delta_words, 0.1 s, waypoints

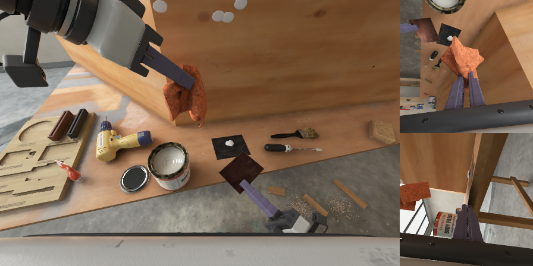R 147 452 140, -64 0 77, 0 100 0, 0. L -32 149 262, 52 71 48, -68 0 74, 11. Base. Head 0 51. Camera 1364, 0 78 62, 100 0 0

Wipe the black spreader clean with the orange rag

R up 1 tipaway 0 close 1 L right 40 down 40 away 20 ccw 7 close 5 B500500500 E500497
